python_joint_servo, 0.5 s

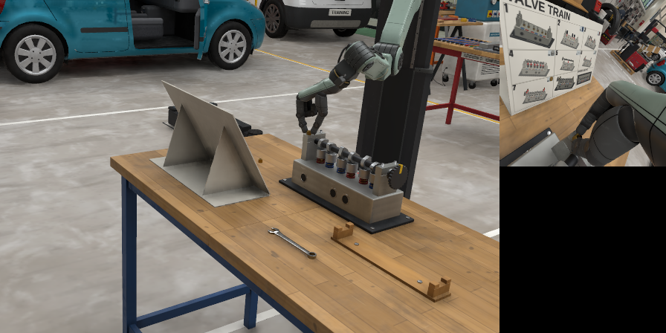R joints 12 39 67 -38 -106 85, 670 -253 1045, 0 0 -100, -31 -95 -1, 1, tips 19 41 148, 22 69 150, 8 54 76, -13 52 68. Torso joints 801. Base. Camera 2388 -59 1549, -92 -20 -35, -23 97 7
arm.servo_j([0.213, 0.675, 1.162, -0.665, -1.842, 1.488])
arm.gripper.move(0.001)
arm.move_thumb(0.019, 0.041, 0.148)
arm.move_index(0.022, 0.069, 0.150)
arm.move_middle(0.008, 0.054, 0.076)
arm.move_ring(-0.013, 0.052, 0.068)
torso.move(0.801)
base.move(0.000, 0.000, 0.000)

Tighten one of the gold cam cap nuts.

arm.servo_j([0.214, 0.678, 1.159, -0.661, -1.841, 1.483])
arm.gripper.move(0.009)
arm.move_thumb(0.020, 0.034, 0.148)
arm.move_index(0.021, 0.076, 0.150)
arm.move_middle(0.008, 0.053, 0.079)
arm.move_ring(-0.013, 0.051, 0.070)
